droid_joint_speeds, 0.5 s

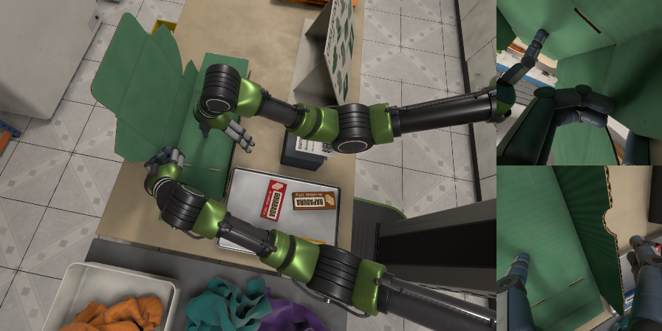R joints -10 48 68 -7 -97 -162, 692 -108 42, -33 6 -94, -93 16 33, 126, tips 0 -78 144, 12 74 147, -12 73 146. L joints -8 46 58 19 -53 -113, 829 -33 69, 27 -86 -44, 81 44 -38, 0, tips 0 31 142, 12 21 103, -12 22 106. Torso joints 434. Base. Camera 590 201 727, 3 -34 -94, -97 -24 5

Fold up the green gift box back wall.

[0.00, -0.05, -0.09, 0.00, 0.13, 0.01, 0.06, 0.000, 0.005, 0.001, 0.000, 0.000, 0.000, 0.000, 0.000, 0.000, 0.00, -0.02, -0.13, 0.05, 0.15, -0.07, 0.83, 0.000, 0.086, 0.006, 0.000, 0.000, 0.000, 0.000, 0.000, 0.000, 0.057, 0.000, 0.000, 0.000]
